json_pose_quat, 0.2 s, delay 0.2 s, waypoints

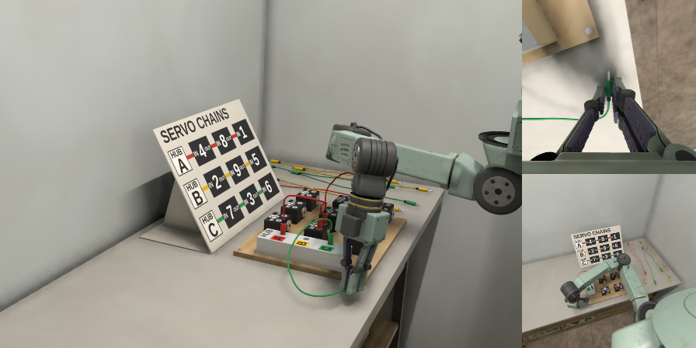R 457 357 39, 5 15 -99, -95 31 0, 10. Base. Camera 175 1448 604, 38 -87 -30, -91 -41 3
{"arm": {"position": [0.457, 0.357, 0.039], "rotation": [0.066, -0.584, 0.808, 0.047], "gripper": 0.010}, "base": [0.000, 0.000, 0.000]}

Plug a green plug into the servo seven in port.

{"arm": {"position": [0.459, 0.340, 0.038], "rotation": [0.091, -0.636, 0.763, 0.079], "gripper": 0.008}}
